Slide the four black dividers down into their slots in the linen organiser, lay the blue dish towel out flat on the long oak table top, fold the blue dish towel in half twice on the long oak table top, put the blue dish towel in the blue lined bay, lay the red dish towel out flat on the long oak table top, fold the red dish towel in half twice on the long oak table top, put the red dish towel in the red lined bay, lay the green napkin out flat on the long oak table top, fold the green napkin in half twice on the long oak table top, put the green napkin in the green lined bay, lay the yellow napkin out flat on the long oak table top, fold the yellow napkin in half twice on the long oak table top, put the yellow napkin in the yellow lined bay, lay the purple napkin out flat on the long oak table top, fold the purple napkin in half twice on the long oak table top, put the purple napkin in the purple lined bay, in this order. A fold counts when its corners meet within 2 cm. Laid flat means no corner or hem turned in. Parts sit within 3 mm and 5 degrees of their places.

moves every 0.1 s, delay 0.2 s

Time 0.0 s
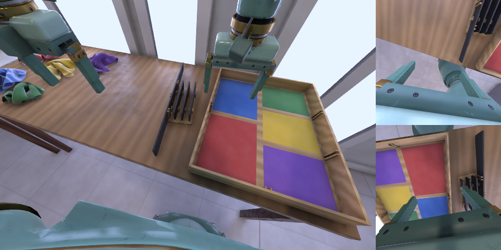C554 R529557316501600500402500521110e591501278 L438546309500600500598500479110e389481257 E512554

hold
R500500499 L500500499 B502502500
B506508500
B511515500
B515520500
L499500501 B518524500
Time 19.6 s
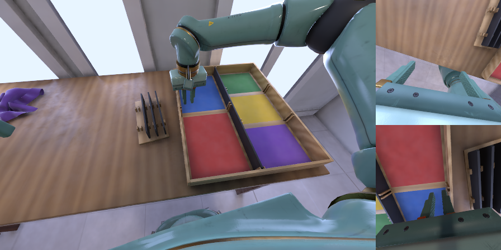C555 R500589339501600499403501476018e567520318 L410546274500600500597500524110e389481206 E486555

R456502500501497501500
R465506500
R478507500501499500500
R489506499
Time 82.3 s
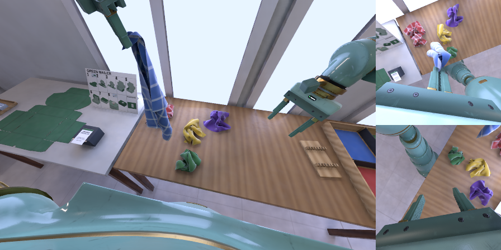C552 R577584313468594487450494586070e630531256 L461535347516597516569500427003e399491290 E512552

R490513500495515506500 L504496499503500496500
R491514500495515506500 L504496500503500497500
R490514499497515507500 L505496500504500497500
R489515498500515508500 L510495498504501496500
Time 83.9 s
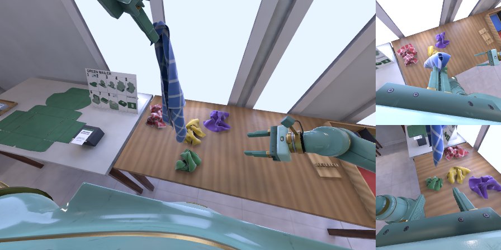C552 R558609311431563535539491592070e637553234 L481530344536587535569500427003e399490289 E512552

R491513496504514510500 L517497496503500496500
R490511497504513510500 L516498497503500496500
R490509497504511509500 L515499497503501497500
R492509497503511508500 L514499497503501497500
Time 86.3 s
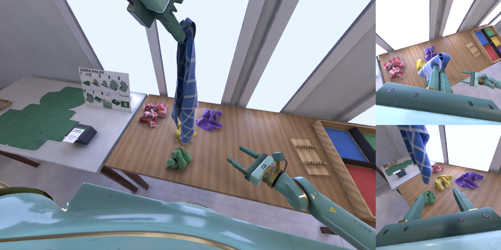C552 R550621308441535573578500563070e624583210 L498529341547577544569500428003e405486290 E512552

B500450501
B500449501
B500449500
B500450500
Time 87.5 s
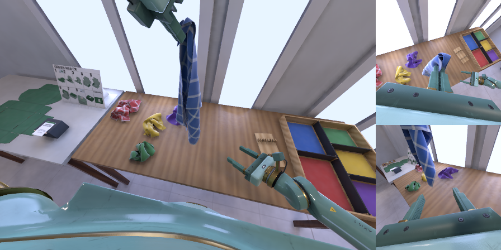C552 R550621308441535573578500563070e623583211 L498529341546577544569500428003e404486291 E512552

hold
hold
hold
hold
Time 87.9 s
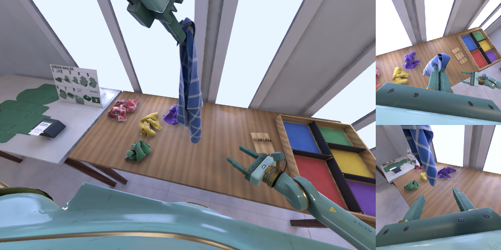C552 R550621308441535573578500563070e623583211 L498529341546577544569500428003e404486291 E512552

hold
hold
E497497
E484484
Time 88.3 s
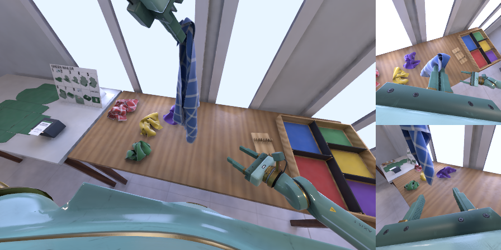C552 R550621308441535573578500563070e624583211 L498529341546577544569500428003e405486290 E512552

E472472
E470471
hold
hold
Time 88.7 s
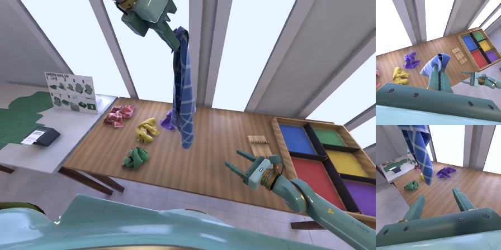C549 R546622309437535570574500567070e625585216 L492530340544577547573500431003e402487284 E509549

hold
hold
hold
hold
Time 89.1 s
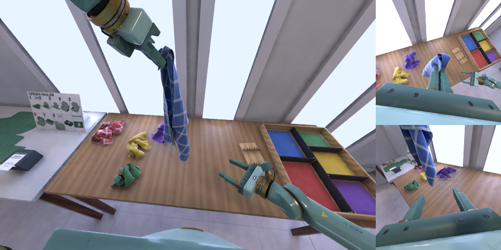C545 R540624311433535565570500572070e625586224 L484531338541577550577500436003e398489277 E505545

hold
hold
hold
hold
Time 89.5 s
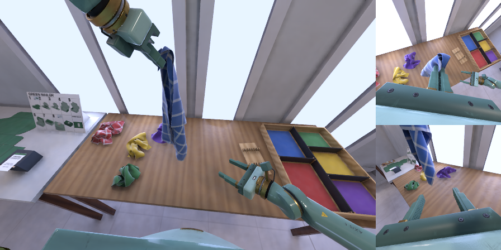C545 R540624311433535565570500572070e625586224 L484531338541577550577500436003e398489276 E505545

hold
R494503502
R487507505500499500500e489515504
R477513509501498501500e479524508
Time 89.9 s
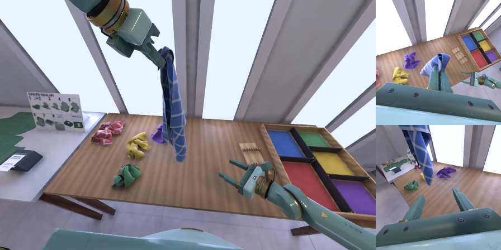C545 R540624311433535565570500572070e625586224 L484531338541577550577500436003e398489276 E505545

R469517513501498501500e471530512
R464520515501498501500e468529517
R462522515501497501500e469525521
R462522516501497500500e469520524
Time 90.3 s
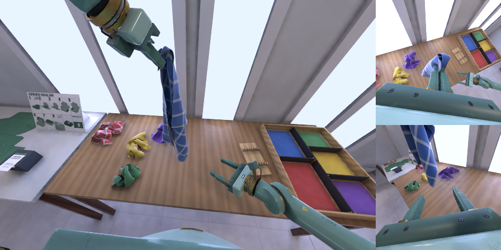C545 R531629315431533564568500573070e617596228 L484531338541577550577500437003e398489276 E505545

R463522516500497500500
R466520516500498500500
R470517515501499501500
R477512513
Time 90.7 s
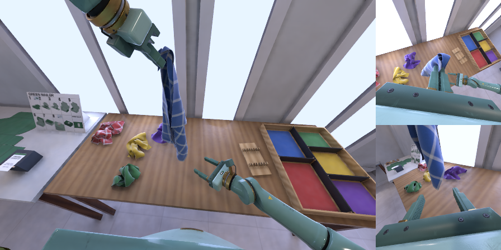C545 R514639323428532561565500576070e603605238 L484531338541577550577500437003e398489276 E505545

R484509511
R489506508
R493503505
R497501502
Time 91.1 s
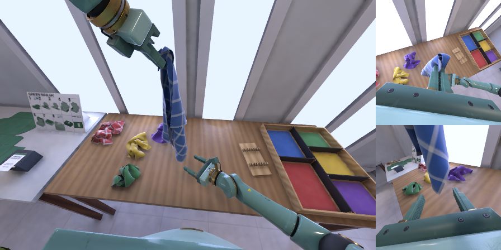C545 R503645329427530561564500577070e594608246 L484531338541577550577500437003e398489276 E505545

R499500500
hold
hold
hold
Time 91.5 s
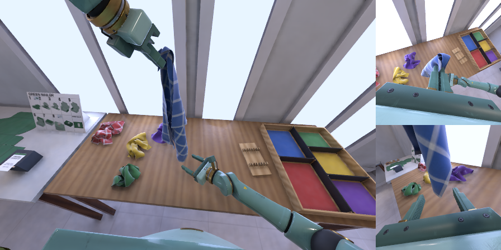C545 R501646330427530561564500577070e591608248 L484531338541577550577500436003e398489276 E505545

hold
hold
hold
hold
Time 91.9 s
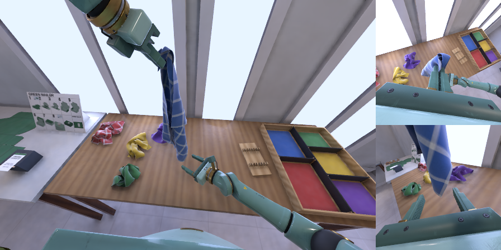C545 R501646330427530561564500577070e591609247 L484531338541577550577500436003e398489276 E505545

hold
hold
R499501501
R496503503
R492505506
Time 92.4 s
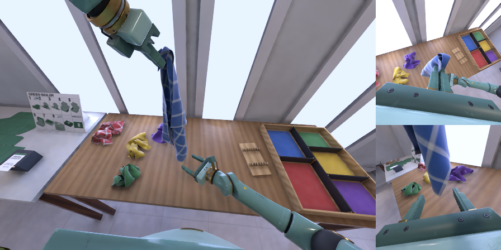C545 R501646330427530561564500577070e591609247 L484531338541577550577500436003e398489276 E505545

R490506509
R488507510
R488508510
R488508510
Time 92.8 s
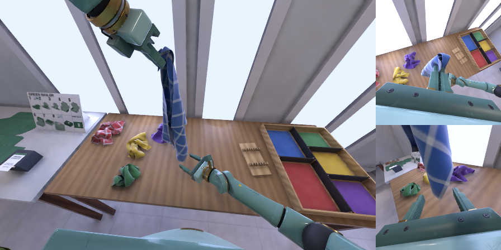C545 R498648333427530561564500577070e588609251 L484531338541577550577500437003e398489276 E505545

R489508510
R489508509
R489507509
R492505507
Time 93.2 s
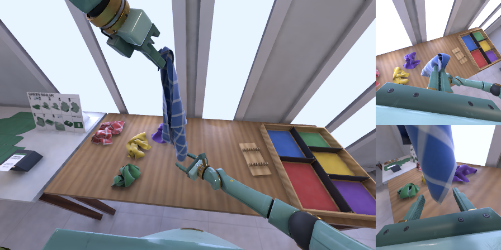C545 R492652338427530561564500577070e582608257 L484531338541577550577500437003e398489276 E505545

R495503504
R498501502
hold
hold
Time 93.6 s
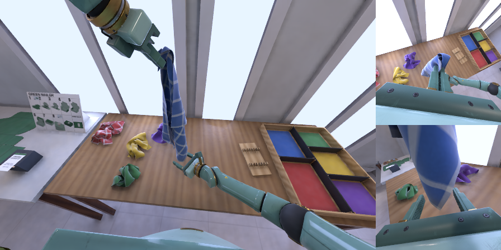C545 R489654340427530561564500577070e578607262 L484531338541577550577500436003e398489276 E505545

R500500500500500499460
R500500500500500499460
R500500499500500500460
R500500499500500500470
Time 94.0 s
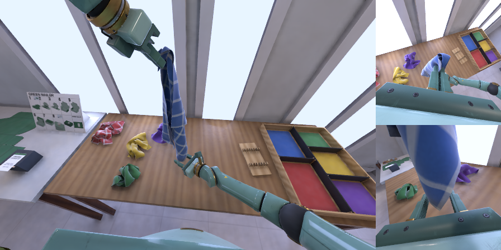C545 R489654341427531561564500577034e577607262 L484531338541577550577500436003e398489276 E505545

hold
hold
hold
hold
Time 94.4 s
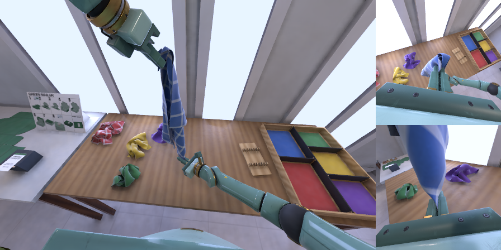C545 R489654341427531561564500577002e577607262 L484531338541577550577500436003e398489276 E505545

hold
hold
hold
hold
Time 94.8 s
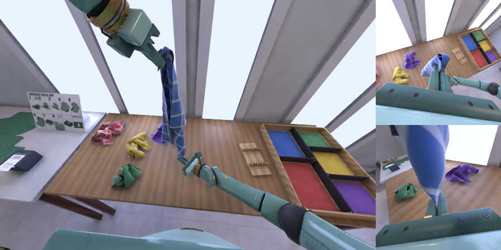C545 R489654340427531561564500577002e577607262 L484531338541577550577500436003e398489276 E505545

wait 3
R505495499500499499500 L498501500501501501500
R511489499500499497500 L496504500501502503500
R519480498501500494500 L493509500502503505500
R527473497502500491500 L489512500503504507500
R531469497502500489500e526499484 L487514500504505508500
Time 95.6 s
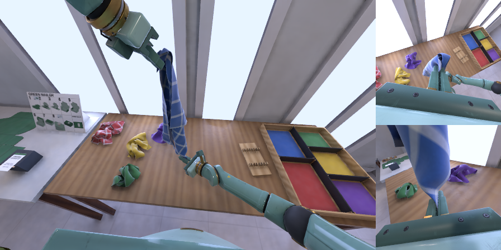C545 R492651340428534560563498577002e580607260 L483533339539577550576503435003e398489276 E505545

R531468498502499489500e528493493 L487516501504505509500
R531467499502499489500e529489497 L487517503504505509500
R532467498501500489500e529486501 L487516503504505509500
R532467498501500489500 L486515501504505508500
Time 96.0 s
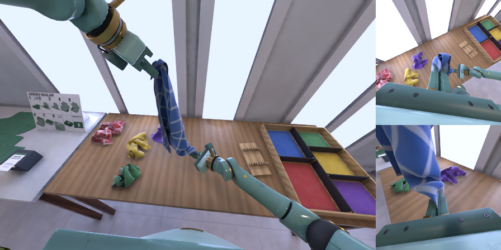C545 R506638339433543561561485578002e590607253 L477539339533579552570516430003e396491277 E505545

R533467498502499489500 L486515501504505508500
R532468497502499489500 L486515502504505509500
R532468497501499489500 L485515503503504509500
R532467498501499488500 L485515502503504509500
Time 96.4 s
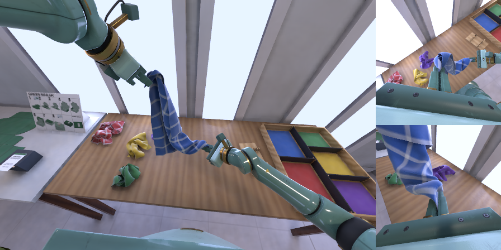C545 R520624338441552562558473577002e604600254 L471546340528580554561529426003e393494277 E505545

R532467498502499488500 L485516502504505509500
R533467497502499489500 L486516502504505509500e493511502
R534467496501499489500 L486515502504505509500e493511502
R534467497501500489500 L486515502504505508500
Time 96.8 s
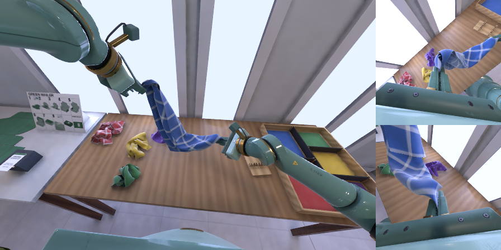C545 R535610337450560563552462577002e616588256 L465553341521580556551540424003e391496277 E505545

R534467498501500489500 L486514501504505508500
R533466498501499488500 L486515500504505509500
R533465498501499488500 L486515501504505509500
R533465498501500489500 L486515502504505509500
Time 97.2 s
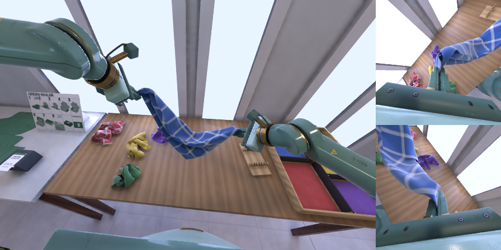C545 R550595335461566564544453576002e626574255 L459560342515579560540550423003e388501277 E505545

R533465498502500489500 L486515501504505509500
R533466498502499489500 L486514501504505508500
R531470498501499490500 L487513501503504507500
R523478499501500492500 L491510501503503506500
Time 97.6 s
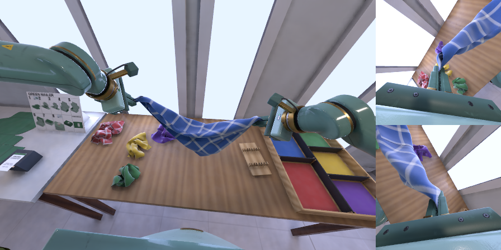C545 R564580334472570565535444575002e632560253 L453566343510577563526559424003e385504277 E505545

R514485500501500495500 L494506500502502504500
R507493500500500498500 L497503500
hold
R500499500
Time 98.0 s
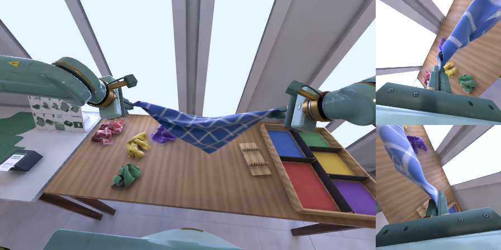C545 R573571334479572566528440575002e635553250 L449570344507575566519564425003e384507277 E505545

hold
hold
hold
hold
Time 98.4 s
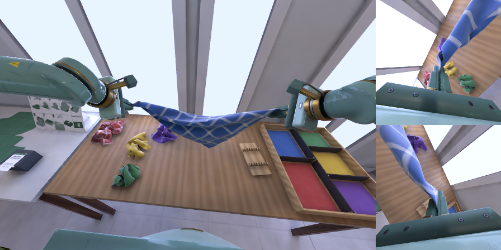C545 R573571334479572566529440575002e635552250 L449571344507575565519563425003e383507277 E505545

hold
hold
R499501500 L500501500
R499506500e500506501 L500507500e507492499
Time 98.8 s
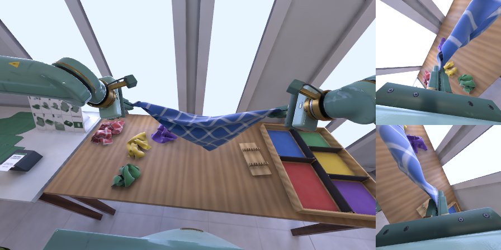C545 R573571334479572566529440575002e635552250 L449571344507575565519563425003e383507277 E505545

R500513500e500514501 L500514500e513488498
R501520499e501519500 L501520500500501501500e515492498
R500526500e501522500 L501525500e516498500
R500527500e501524501 L500526500e514503501
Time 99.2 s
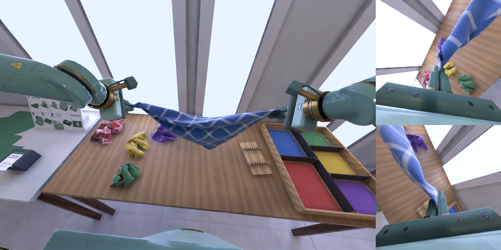C545 R573572334479572566529440575002e635552250 L449572343507575566519564425003e386501276 E505545

R500522499e501523501 L499522500e510507500
R500520499e501521502 L499521499e508509500
R500520499e501520502 L500520499e508510500
R500520500e501521502 L500519500e508510500
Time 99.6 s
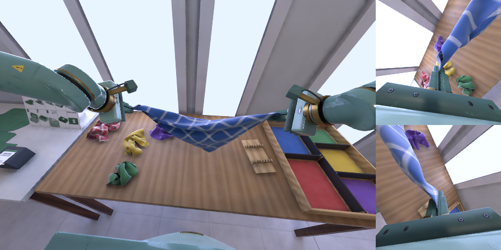C545 R573573332479572566529440575002e636552248 L449573342507575565518564425003e392493274 E505545

R500519500e501520502 L500519500e508509500
R499518499e501519502 L500518499e509509499
R499514499e501519503 L500515499e510507496
R500508499e501514503 L500508499e510501494
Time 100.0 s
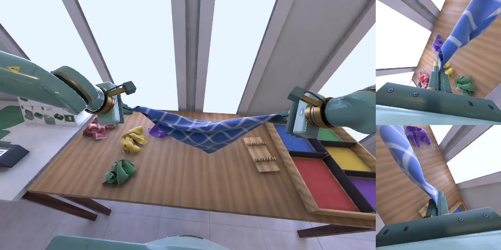C545 R572573330479572566529440575002e636552246 L449573339507575565518563425003e395488272 E505545

Le508496496
R500499499
hold
hold
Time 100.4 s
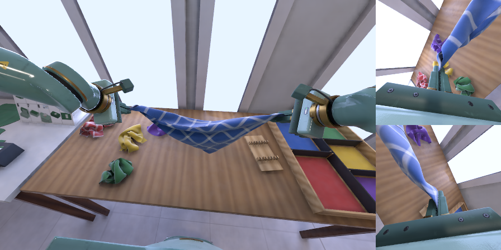C545 R572571328479572566529440575002e636553246 L449570338507575565518564425003e399484269 E505545

hold
hold
hold
hold
hold
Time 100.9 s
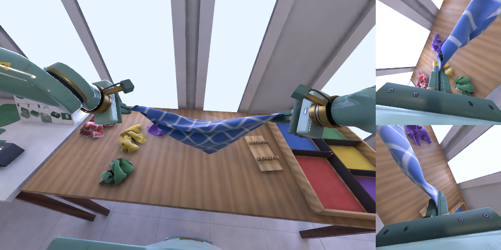C545 R572571328479572566529440575002e636553246 L449571338507575565518563425003e399484269 E505545

R501505496499499499500 L499505496499500500500
R501512492497499498500 L499512492498500499500e490511505
R501521486495499498500 L499521487495501499500e482522509
R501528482493498498500 L498529483493501500500e479529512
R502533479492497497500 L498533480492501499500e485526513
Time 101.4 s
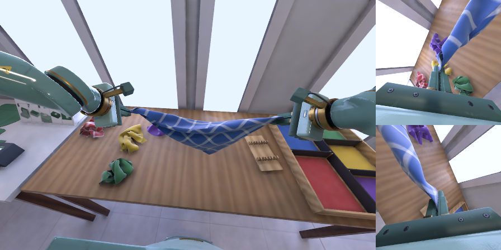C545 R572574326479574564527441576002e636553245 L449573336507576564518562424003e397486270 E505545

R503534477491497496500 L500535480492502499500e492520513
R503535479491497497500 L500536480492502499500e496520514
R502535483492497497500 L499537482492501499500e496521514
R501532489 L498533489e496522515
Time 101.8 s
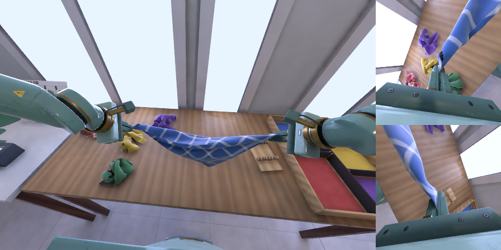C545 R573588318481581555522449583002e638553240 L448587329510583555517553417003e391497276 E505545

R500529494 L499529494e497523515
R500528498499500500500 L500526497e499523515
R500527501 L501526500e501523514
R500526505501500500500 L502525504
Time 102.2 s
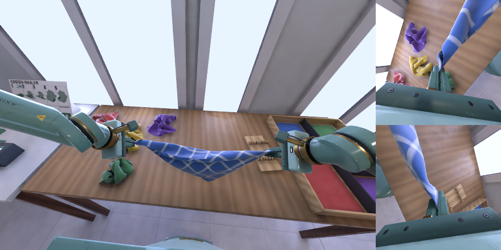C545 R574602313482585549518454587002e638555237 L448602323511587549517547413003e390506282 E505545

R501525509 L501524509501500500500e507517515
R502523514502501500500 L501521514502500500500
R502523518503501500500 L501522517503500500500
R502522521503501500500 L501522520503500500500
